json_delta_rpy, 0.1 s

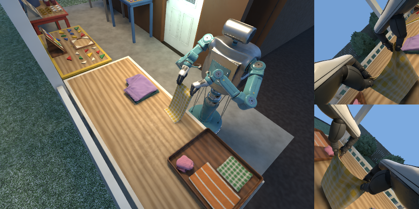R 541 -59 1104, 30 8 -95, 92 25 31, 0, tips 14 38 125, 19 51 126, 4 48 126. L 544 72 1106, 30 -9 -95, -91 26 -31, 0, tips 15 -36 125, 20 -48 125, 4 -46 125. Base. Camera 1270 560 1970, -41 -49 -77, -80 60 4

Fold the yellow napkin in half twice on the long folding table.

{"right": {"position": {"x": -4.2, "y": 0.6, "z": 15.2}, "rotation": {"roll": -0.2, "pitch": 0.4, "yaw": 0.0}}, "left": {"position": {"x": -4.4, "y": 0.2, "z": 14.3}, "rotation": {"roll": 0.2, "pitch": 0.4, "yaw": 0.2}}}
